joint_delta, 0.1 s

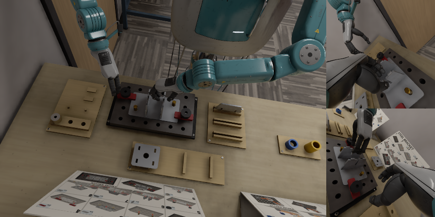R joints 13 91 -51 122 53 -20 21, 331 -362 156, 0 0 -100, 87 49 0, 56, tips 15 11 124, 21 83 126, 4 82 126. L joints 61 -3 -93 75 71 -46 -17, 335 -173 119, 1 0 -100, 6 100 1, 25, tips 16 -27 124, 24 -68 126, 7 -67 125. Torso joints 475. Base. Camera 766 -187 800, -49 2 -87, -12 99 10

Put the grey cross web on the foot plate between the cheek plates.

R500500500501498499502501t500499500i500500500m500500500 L503564501619386482680501t500500500i500500500m500500500 B500500500
